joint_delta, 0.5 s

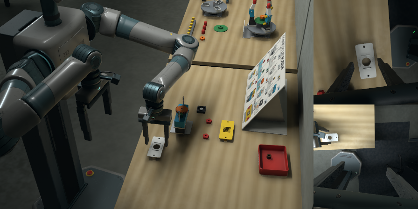R joints 115 63 -83 131 -62 104 -108, 396 -300 363, 0 0 -100, 0 -100 0, 128. L joints 74 14 -90 110 74 -92 17, 470 -19 51, 0 -1 -100, -98 -19 0, 72. Torso joints 760. Base. Camera 1057 -1227 1333, -34 70 -63, 92 40 -5

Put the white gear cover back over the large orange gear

L483499485494474511499500 B500500500
